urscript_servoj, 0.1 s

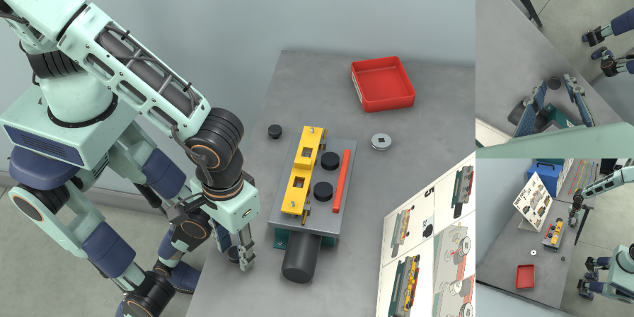R joints 53 35 41 109 -31 47 -66, 462 -166 32, 0 0 -100, -94 34 0, 44. Torso joints 330. Camera 772 -605 862, -36 57 -74, 89 44 -10
servoj([0.9255, 0.6028, 0.7128, 1.9064, -0.5329, 0.8280, -1.1529])
rq_move(173)
set_torso([0.330])

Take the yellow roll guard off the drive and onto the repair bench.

servoj([0.9375, 0.5541, 0.7373, 1.8874, -0.4814, 0.8818, -1.1502])
rq_move(188)
